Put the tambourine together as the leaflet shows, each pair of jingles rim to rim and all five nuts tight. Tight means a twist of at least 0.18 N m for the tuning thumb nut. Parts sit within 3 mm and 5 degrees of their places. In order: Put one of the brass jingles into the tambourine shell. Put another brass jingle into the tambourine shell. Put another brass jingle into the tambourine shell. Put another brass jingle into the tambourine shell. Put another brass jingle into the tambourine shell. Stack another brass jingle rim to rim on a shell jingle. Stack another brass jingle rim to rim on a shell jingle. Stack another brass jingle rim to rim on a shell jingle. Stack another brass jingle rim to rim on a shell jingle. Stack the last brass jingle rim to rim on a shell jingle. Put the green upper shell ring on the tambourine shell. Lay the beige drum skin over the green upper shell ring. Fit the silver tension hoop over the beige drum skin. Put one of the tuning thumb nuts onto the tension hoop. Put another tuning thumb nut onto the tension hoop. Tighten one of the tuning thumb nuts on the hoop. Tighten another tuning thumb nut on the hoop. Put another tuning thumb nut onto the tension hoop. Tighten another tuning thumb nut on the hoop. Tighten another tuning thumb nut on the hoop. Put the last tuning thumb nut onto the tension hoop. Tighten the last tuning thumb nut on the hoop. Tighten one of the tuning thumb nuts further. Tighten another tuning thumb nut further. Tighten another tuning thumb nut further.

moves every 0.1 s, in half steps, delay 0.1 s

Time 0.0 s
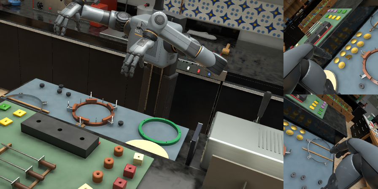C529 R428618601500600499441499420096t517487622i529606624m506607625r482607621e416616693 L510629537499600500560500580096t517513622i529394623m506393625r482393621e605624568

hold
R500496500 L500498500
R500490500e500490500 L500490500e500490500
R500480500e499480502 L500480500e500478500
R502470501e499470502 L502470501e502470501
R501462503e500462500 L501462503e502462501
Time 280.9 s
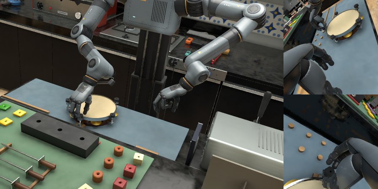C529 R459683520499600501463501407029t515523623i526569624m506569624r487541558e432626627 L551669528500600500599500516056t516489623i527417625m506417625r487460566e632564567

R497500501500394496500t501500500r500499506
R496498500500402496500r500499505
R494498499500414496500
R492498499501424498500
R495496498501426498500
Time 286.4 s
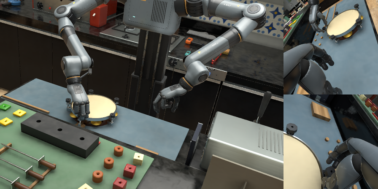C529 R458683520499600501557501418031t517523623i526571625m506570624r487540566e418606619 L551669527500600500599500516056t516489623i527417625m506417625r487460566e632564567

R499496497501422498500
R501494498502420496500
R501494498502412496500
R499496497501406498500t500501500i500498500m500499500
R502496496501416498500t500505500i499495500m500495500
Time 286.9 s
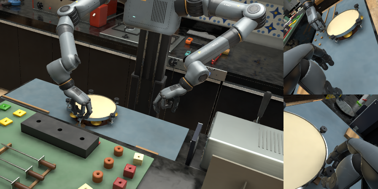C529 R458683520499600500598501481031t517523623i526571625m506570624r487540566e427603604 L551669528500600500599500516056t516489623i527417625m506417625r487460566e632564567

R502496496503432499500i499495500
R502496501t500504500i499494500m500495500
R505496504502512501500t500504500i499494500m500495500
R503498503500548500500t500501500i500499500m500501500e427528559
R500500504500578500500t501506498i500499499m500500499r500500499
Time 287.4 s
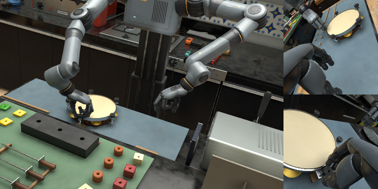C529 R458683520499600500597500523021t517526624i525563625m506564624r487540566e442601591 L552669527500600500599500516056t516489623i527417625m506417625r487460566e632564567

R500500504500596500500t502511497i500498498m500498498r500500497
R502498501500596500500i500496498
R503500499500592500500i500495499m500494499r500500497
R505500498500588500500m500494498r500500497e469518569
R505498498498586499500r500500497e489534563
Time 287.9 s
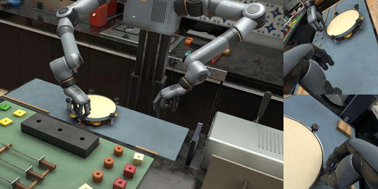C529 R458683520499600501583502444018t517529623i525563624m506565624r487540563e422607614 L551669528500600500599500516056t516489623i527417625m506417625r487460566e632564567

R503498499498586499500i500497499r500500497
R503498499497588501500r500500497
R503498497497594501500
R504498495497602501500r500501498
R502498495498612504500
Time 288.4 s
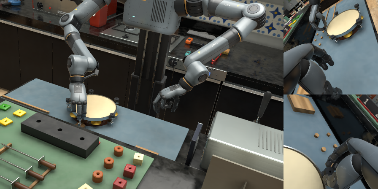C529 R458683520500600501515501401018t516528623i525562624m506565624r487540559e426620628 L551669527500600500599500516056t516489623i527417625m506417625r487460566e632564567

R502498496500618504500
R500498496499620502500r500501499
R500498496499620502500e598516439
R499498497500618504500e573486416
R499496497502612505500t502506499i500498500m500496499e566470411
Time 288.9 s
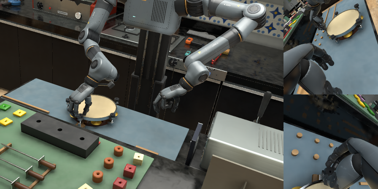C529 R458683520502600500419501441018t516528623i525562624m506565624r487542557e451633622 L551669528500600500599500516056t516489623i527417625m506417625r487460566e632564567

R499496497501592503500t500502500i500499500m500499500
R501496498501562503500t500499500i500501500m500501500
R502496501501508503500t500499500i500502500m500501500
R502498501502456501500t501498500i500503500m500501500
R501502503500416500500t500497500i500503500m500501499e428520558
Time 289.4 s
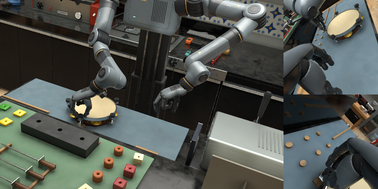C529 R458683519500600500400500501021t516527623i525563624m506567625r487542557e463628608 L551669527500600500599500516056t516489623i527417625m506417625r487460566e632564567

R500502504501394498500i500503500m500502499
R500502504501384498500t500498500i500504500m500503500r500499502
R501502503499382497500i500504500r500499505e400482562
R503502503499382497500t501499500r500499505
R501500503501384498500r500499506
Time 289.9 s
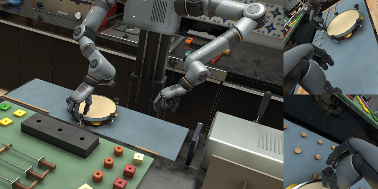C529 R458683520499600501453500412029t516524623i526569624m506570624r487541560e435627627 L551669528500600500599500516056t516489623i527417625m506417625r487460566e632564567

R499500502502390496500i500501500r500499505e416430502
R497500501500396496500t500499500
R496498500500408496500r500500502
R494498499499420497500
R495498498501426498500
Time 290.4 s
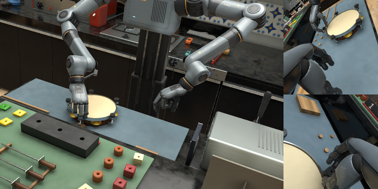C529 R459683520499600500547501412030t517523623i526570624m506570624r487540566e418608621 L551669528500600500599500516056t516489623i527417625m506417625r487460566e632564567

R495496498501426498500
R497494497501422498500
R499494497502422496500
R502494496502416496500
R502496496501408498500
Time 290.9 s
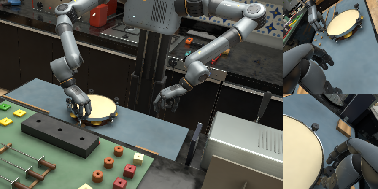C529 R458683521499600500591501458030t517523623i526570624m506570624r487540566e422603609 L551669527500600500599500516056t516489623i527417625m506417625r487460566e632564567

R502496496503410499500t500504500i500497500m500496500
R502496496503426499500t500509500i499491500m500495500
R503496499502448501500t500506500i499494500m500495500
R503496503502490501500i500496500m500495500
R503498503502532501500t500499500i500499500m500499500
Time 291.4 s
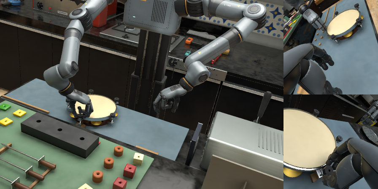C529 R458683520500600500596500528021t517528623i525565625m506566624r487540566e445600589 L551669527500600500599500516056t516489623i527417625m506417625r487460566e632564567

R501498503500566500500t500505499i500498500m500499500e418530571
R499500502500588500500t501510498i500497499m500498499r500500497
R501498503500596500500t502512497i500496498m500497498
R502500501500594500500r500500497
R504500500500590500500i499493499m500495498r500500497
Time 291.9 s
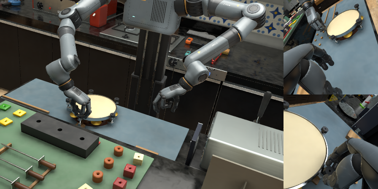C529 R458683520499600501595501468019t516529623i525565625m506564624r487540564e426606608 L551669528500600500599500516056t516489623i527417625m506417625r487460566e632564567

R505500498498588499500r500500497e479530567
R505498498498586499500r500500497
R505498498498586499500i500495499r500500497e519558555
R506498496497590501500
R504498495499598502500t502511498r500501498
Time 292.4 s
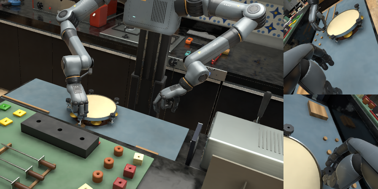C529 R458683520500600501533501405018t516529623i525564625m506563624r487540559e424619627 L551669527500600500599500516056t516489623i527417625m506417625r487460566e632564567

R502498495499608502500
R502498495498614504500
R501498494498618504500t503511497m500496499r500501499e600546468
R501498494498620504500
R501498494501620503500e588500426
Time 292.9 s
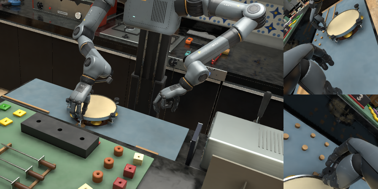C529 R458683520501600501444501417018t516529624i525563625m506563624r487541558e443632627 L551669528500600500599500516056t516489623i527417625m506417625r487460566e632564567

R500498496501620503500r500501499e571476409
R498496495500604504500t501505499i500498499m500498499
R499496497503580503500t500499500i500501500m500500499r500499500
R501496498501550503500m500501500r500499501
R503496499501520503500t501499500i500502500m500502500
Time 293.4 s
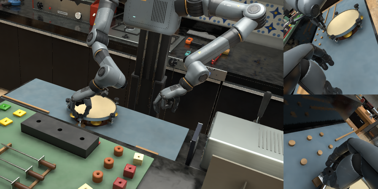C529 R458683520501600500400501502020t515528623i525564625m506564624r486542556e463629608 L551669527500600500599500516056t516489623i527417625m506417625r487460566e632564567

R502498501t501498500i500502500m500502500
Rt500497500i500503500m500502500
Rt500496500i501506500m500504500r500499504
Ri500504500r500499505
Rt501498500r500499506
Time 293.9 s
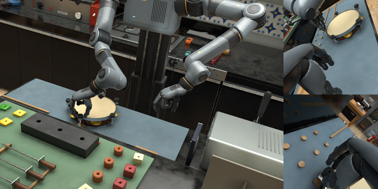C529 R458683519500600500401500511027t516525623i525569625m506568625r487541558e466627605 L551669528500600500599500516056t516489623i527417625m506417625r487460566e632564567

R497500501r500499505
R497500503r500500504
hold
hold
Rr500500501
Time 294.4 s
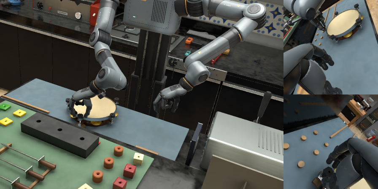C529 R458683520500600500401499511031t517523623i526571625m506571625r487540566e466627605 L551669527500600500599500516056t516489623i527417625m506417625r487460566e632564567

R500500500500496500500
R500500500500474500500
R500500500501444498500e451520541
R501502503499414497500
R500502504499394497500
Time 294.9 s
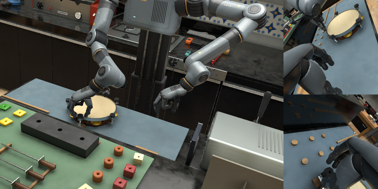C529 R458683519500600501402500481031t517523623i526571625m506571625r487540567e460629610 L551669527500600500599500516056t516489623i527417625m506417625r487460566e632564567

R502502505499384497500e398498570
R503500503499382497500
R504500502499382497500
R502500501499384497500e407446526
R501500503499390497500
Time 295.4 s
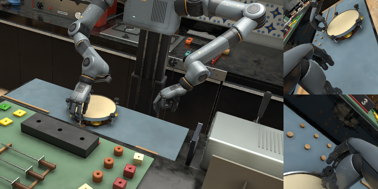C529 R458683520499600501473501404031t517523623i526571625m506571625r487540567e435628627 L551669528500600500599500516056t516489623i527417625m506417625r487460566e632564567

R499498502500396496500
R497498501500406496500
R494496499499418497500
R494498499501424498500
R496496498501424498500
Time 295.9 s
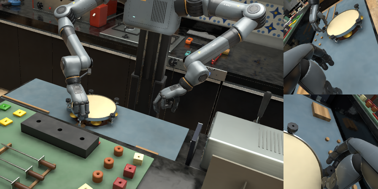C529 R458684521499600500558501419031t517523623i526571625m506571625r487540567e418608621 L551669528500600500599500516056t516489623i527417625m506417625r487460566e632564567

R501496498501424498500
R502494496501422498500
R501494498502414496500
R501496498502408496500
R502496496501410498500t500504500i499494500m500495500
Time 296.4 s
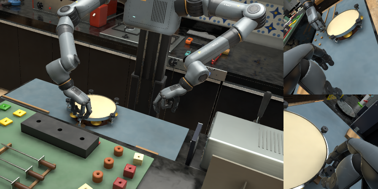C529 R457683521499600500598501482031t517523623i526571625m506571625r487540567e425603606 L551669528500600500599500516056t516489623i527417625m506417625r487460566e632564567

R502496496500424500500t500505500i499493500
R503496499502450501500i499493500m500495500
R502498501502496501500t500504500i500495499m500500499
R501498503502538501500t500504500i500498499m500501500
R498500505502572501500t500502499i500497499m500498499e408512573
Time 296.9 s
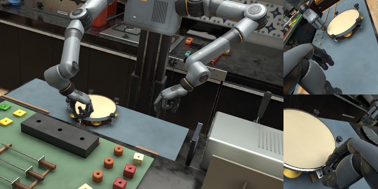C529 R458683520499600500599501515021t516527624i525563625m506567624r487540567e438602594 L552669527500600500599500516056t516489623i527417625m506417625r487460566e632564567

R498500504500594500500t501506498i500495499m500495499r500500498
R501500503498598499500t502509497i499493498m500494498r500500497
R502500501498590499500
R503502499500584500500i499493498r500500497
R501500498500580500500r500500497
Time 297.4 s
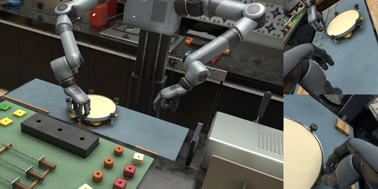C529 R458683520499600501577501436018t517529623i525562625m506565624r487540564e419603614 L551669527500600500599500516056t516489623i527417625m506417625r487460566e632564567

R500500500498574499500r500500497e488524547
R502500501498572499500r500500497
R503500499499582502500
R501500498499594502500r500501497
R501500498497604501500
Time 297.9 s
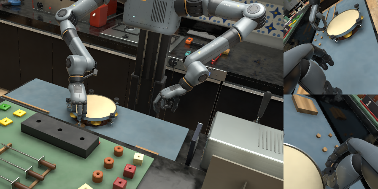C529 R458683520500600501511501401018t517529623i525562625m506565624r487541559e422616626 L551669527500600500599500516056t516489623i527417625m506417625r487460566e632564567

R501500498498612504500
R499498497500618504500r500501499e591560477
R497498497499620502500
R497498497498618504500
R496498498500618504500e603504426
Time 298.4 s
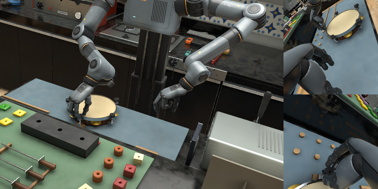C529 R458683520502600500423501436018t517528623i525562625m506564624r487542557e441629623 L551669527500600500599500516056t516489623i527417625m506417625r487460566e632564567

R498496499503610503500t501505499i500497499m500498499
R498496499503588503500t500501500i500499500m500499500
R500498500501550503500t500499500i500501500m500501500
R502498501501496503500i500502500m500502500
R501498503502448501500t501498500i500503500m500502500
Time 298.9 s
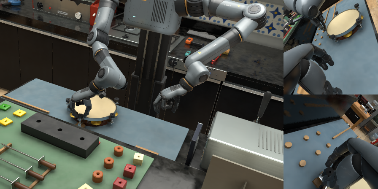C529 R458683519500600500400500500021t516527623i525563625m506566624r487542557e462628608 L551669527500600500599500516056t516489623i527417625m506417625r487460566e632564567

R500500504500410500500t500498500i500503500m500502500e419518562
R500502504499390497500t500497500i500504500m500503500r500500501
R500502504501384498500t500498500i501505500r500499505
R503502503501382498500m500502500r500499505e399474558
R504502502499382497500r500499506
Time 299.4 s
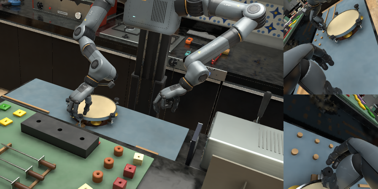C529 R458683520499600501446500416029t517524623i526569625m506570624r487541561e437628624 L551669528500600500599500516056t516489623i527417625m506417625r487460566e632564567

R502500501499386497500t500499501i500501500r500499505
R499498502499394497500e422428498
R497498501500400496500
R496498500502412496500r500500501
R494498499501424498500
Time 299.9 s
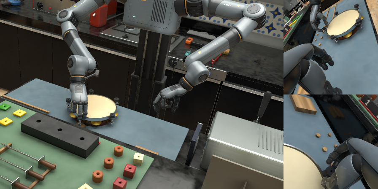C529 R458683520499600500534501406031t517523624i526570625m506570624r487540566e420613625 L551669528500600500599500516056t516489623i527417625m506417625r487460566e632564567

R495498498501430498500
R496496498501430498500
R499496497501426498500
R501496498502424496500
R502494496502418496500
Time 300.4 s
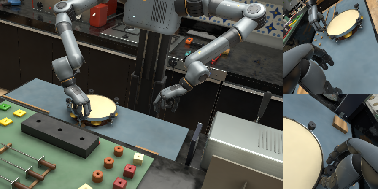C529 R457683521499600500590501456031t517523624i526570625m506570624r487540566e421601609 L551669528500600500599500516056t516489623i527417625m506417625r487460566e632564567

R502496496501410498500
R502496496501408498500t500505500i500496500m500497500
R501496498503422499500t500506500i500495500m500495500
R503496499503442499500t500506500i500495500
R504496502502484501500t500506500i499495500m500501500
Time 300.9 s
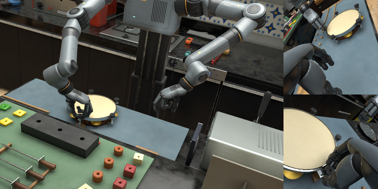C529 R457683520500600499597500523023t517527624i525566625m506567625r487540566e439601593 L551669527500600500599500516056t516489623i527417625m506417625r487460566e632564567

R503498503502528501500t500502500i500499500m500499500e456518535
R498500504500564500500t500506498i500498499m500498499r500500499
R498500504500590500500t502510497i500497499m500495499r500500497
R501500503500600500500t502510497i500495499
R504500502500596500500t502509497i499493498m500494498r500500497
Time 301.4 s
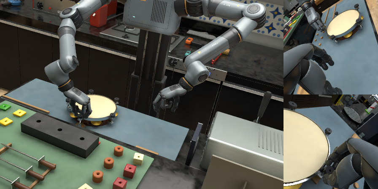C529 R457683520499600500597501476019t516531623i525565625m506566624r487540565e430604602 L551669528500600500599500516056t516489623i527417625m506417625r487460566e632564567

R504500500500590500500r500500497
R504500500500586500500t502509498r500500497e474520563
R503500499498582499500r500500497
R503498499496578498500e512552551
R503498499498586499500i500495499m500496499r500501497
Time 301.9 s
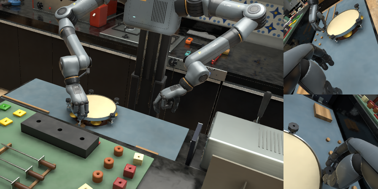C529 R458683520500600501549501413018t516530623i525564624m506565624r487540560e419609621 L551669527500600500599500516056t516489623i527417625m506417625r487460566e632564567

R503498497499596502500
R504498495499604502500
R502498495499614502500r500501499
R500498496498618504500e597552474
R498498495500618504500
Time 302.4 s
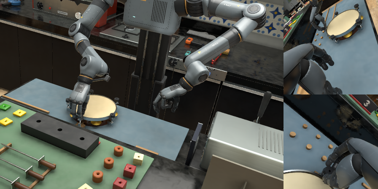C529 R458683520501600501457501410018t516530624i525564625m506565624r487542557e435628628 L551669528500600500599500516056t516489623i527417625m506417625r487460566e632564567

R498498495501620503500e598512432
R499498497501620503500e578484414
R497498497500608504500t501506498i500497499m500498499e564470415
R496496498500584504500t500501500i500499500m500499500
R498496499501556503500t501500500i500501500m500501500
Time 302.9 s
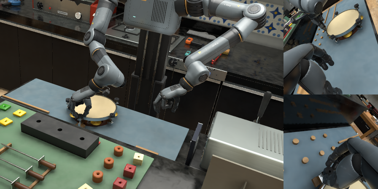C529 R457683520501600499400501493019t516529624i525563624m506564624r487542557e458630611 L551669527500600500599500516056t516489623i527417625m506417625r487460566e632564567

R500496500502526501500t501499500i500502500m500502500
R500498500502508501500t501499500i500503500m500503500
R499500502t501498500i500503500m500503500
Rt501495500i500505500m500504500r500499503
Rr500499505
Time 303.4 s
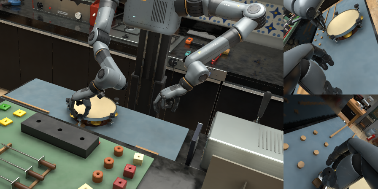C529 R457683520500600500401500511025t516526624i525567625m506568625r487542557e464627605 L551669528500600500599500516056t516489623i527417625m506417625r487460566e632564567

Rt500498500r500499505
R500498500500498500500t500499500r500499506
R500490500500490500500t500496500i500504500m500504500
R499484502500480500500r500500503
R499486502500464500500
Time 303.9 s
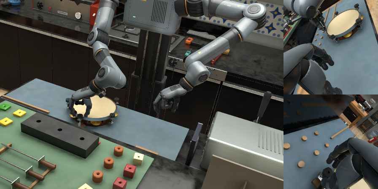C529 R457682520500600500400500506035t517521624i526572625m506573624r487540565e463627606 L551669527500600500599500516056t516489623i527417625m506417625r487460566e632564567

R500494500500450500500t500499500r500500501
R499500502500442500500i500501500e447510540
R501500503501440498500
R502498501499440497500
R500498500499440497500
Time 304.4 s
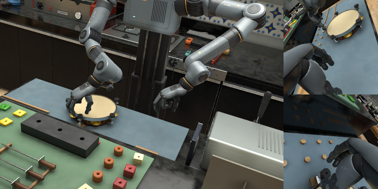C529 R457680520500600501410500457039t517519624i526575625m506574624r487540566e451630615 L551669527500600500599500516056t516489623i527417625m506417625r487460566e632564567

R499498502501440498500
R499498502500440500500e445486530
R499500502498442499500
R498498499499442497500
R500498500501440498500
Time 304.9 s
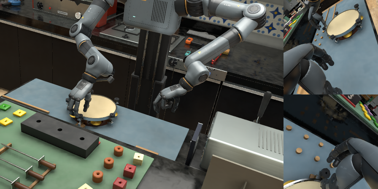C529 R457680520499600500448500415039t517519624i526575625m506574624r487540566e437628624 L551669527500600500599500516056t516489623i527417625m506417625r487460566e632564567

R498498499501440498500
R498498499499442497500e453464507
R498496499499442497500
R497498501501440498500
R498496499501440498500
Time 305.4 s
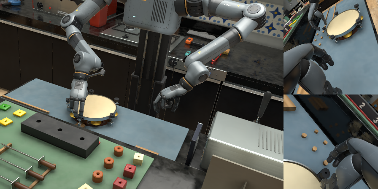C529 R457679520499600500503500400039t517519624i526575625m506574624r487540566e425619627 L551669527500600500599500516056t516489623i527417625m506417625r487460566e632564567

R498496499499440497500
R498498499499440497500
R498498499501442498500
R498498499503442499500
R501502498501450498500
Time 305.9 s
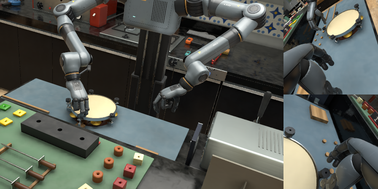C529 R458679520499600500557500418039t517519624i526575625m506574624r487540566e417606621 L551669527500600500599500516056t516489623i527417625m506417625r487460566e632564567

R503506499501462498500
R502504501501478498500
hold
hold
hold
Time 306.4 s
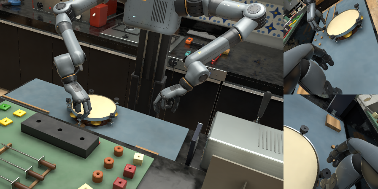C529 R458680520500600500575500434039t517519624i526575625m506574624r487540566e418602616 L551669527500600500599500516056t516489623i527417625m506417625r487460566e632564567

hold
R499508497t500502500i500499500
R499516497t501509499i500497500m500497500r500500499
R499518497t500503500i500498500m500498500r500500501
R501516498t500506499i500497500m500497500r500499500
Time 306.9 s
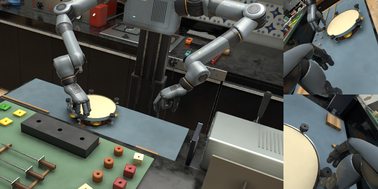C529 R458682520500600500575500434033t517523624i526573625m506573624r487540566e419603615 L551669527500600500599500516056t516489623i527417625m506417625r487460566e632564567

R500510500t500498500r500500501
Ri500499500
hold
Rt500502500i500498500m500497500
Rt500508500i499492500m500492500
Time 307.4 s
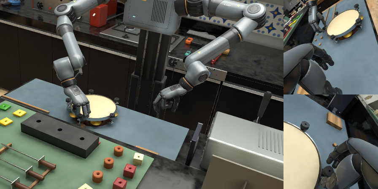C529 R458684519500600500575500434032t517523623i526571625m506571624r487540567e420604615 L551669527500600500599500516056t516489623i527417625m506417625r487460566e632564567

Rt500504500i500496500m500497500
Rt500508498i500496499m500497499r500500498
Rt501517495i500494498m500494497r500500497
Rt503527490i499488496m500489495r500500497
R501498498500504500500t503526490i499487496m500490496r500500497
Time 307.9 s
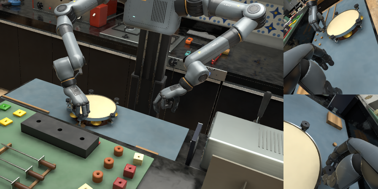C529 R457684520500600500575500434018t517530623i525565624m506563623r487540565e420604615 L551669528500600500599500516056t516489623i527417625m506417625r487460566e632564567

R502498496500516500500t503527490i499485495m500489496r500500497
R502498496499530502500r500500497
R502498496499536502500r500500497
R502498496500536500500r500500497
R502498496500536500500t504527489
